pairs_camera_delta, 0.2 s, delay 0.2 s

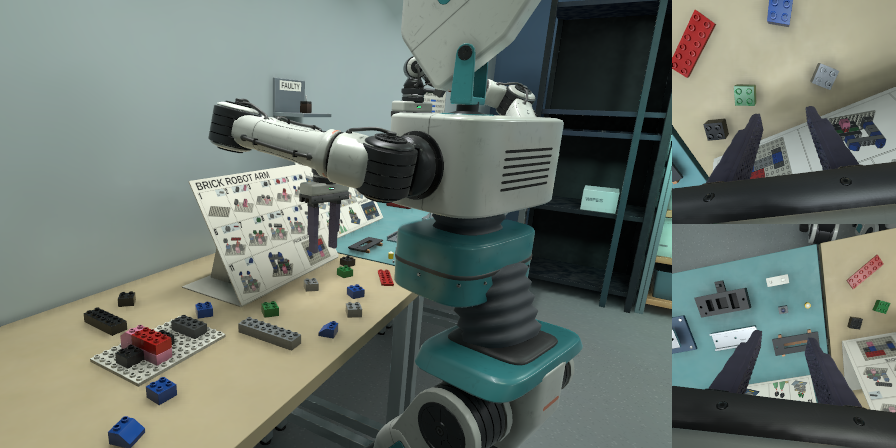R 215 -192 1331, -4 97 26, -76 14 -63, 57. L -33 55 1156, -4 97 24, -72 14 -68, 56. Base. Camera 438, 4 -97 -25

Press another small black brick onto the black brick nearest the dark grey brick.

R: position x=+0 y=+0 z=+0 rotation rx=-0.2 ry=+0.1 rz=+0.0 | L: position x=+59 y=-8 z=+95 rotation rx=+0.8 ry=+2.7 rz=+0.4 | base forward=+0 left=+0 turn_left=+0.0
